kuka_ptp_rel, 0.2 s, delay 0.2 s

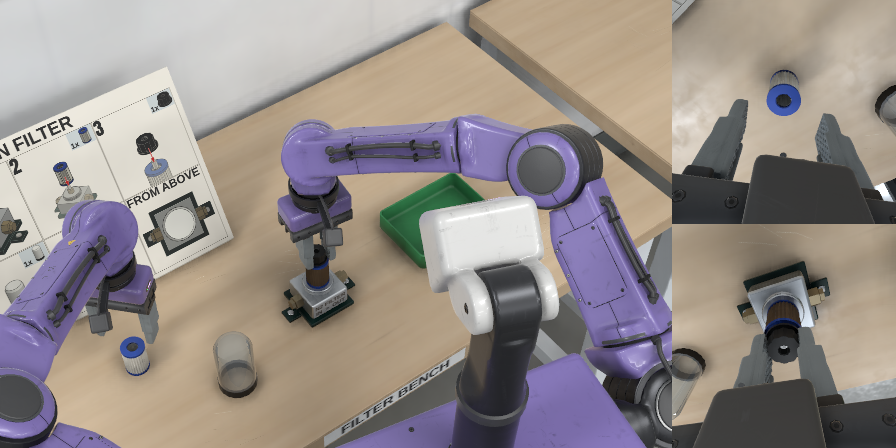R joints 128 2 42 75 -13 -80 62, 549 -28 117, 0 0 -100, 8 -100 0, 26. L joints 125 43 47 91 -39 -88 26, 550 265 98, 0 0 -100, -57 -82 -1, 62. Torso joints 656. Base. Camera -369 321 1300, 61 -25 -75, -40 -92 -2

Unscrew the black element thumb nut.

R: PTP_REL {A1 -2.84, A2 2.22, A3 4.81, A4 0.08, A5 -4.51, A6 -2.96, A7 -20.21}
R: GRIP(0.0)
L: PTP_REL {A1 0.05, A2 0.14, A3 -0.02, A4 0.12, A5 -0.07, A6 0.03, A7 -0.02}
